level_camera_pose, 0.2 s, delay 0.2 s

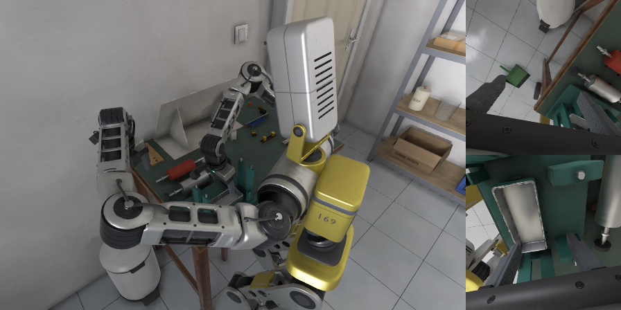R -19 706 665, 16 97 17, -72 0 69, 70. L -291 583 567, 0 100 0, 50 0 86, 110. Base. Camera 805, 1 65 76, 100 -2 0
R495676416516597517428500569070 L427646392500600500550500586110 B500500500

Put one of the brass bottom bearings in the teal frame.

R492666440518595526417500556029
